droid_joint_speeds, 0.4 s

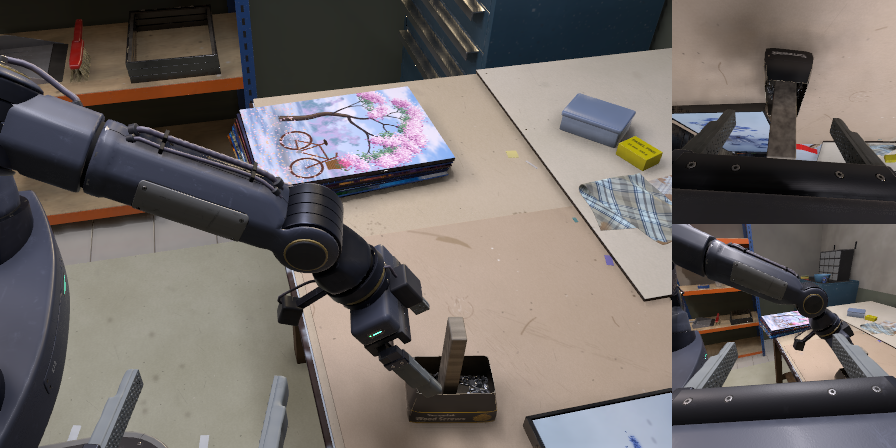R joints 62 21 14 106 50 95 37, 366 -307 291, 31 95 -7, 95 -30 6, 110. L joints -65 84 -57 68 46 31 3, 607 -167 116, 56 -12 -82, 20 98 0, 110. Torso joints 531. Camera 402 -640 753, 16 73 -67, 98 -21 0

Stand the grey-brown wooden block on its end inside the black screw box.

[0.00, 0.00, 0.00, 0.00, 0.00, 0.00, 0.00, 0.00, -0.36, -0.34, -0.04, 0.50, -0.07, -0.02, -0.04, 0.00, 0.000]
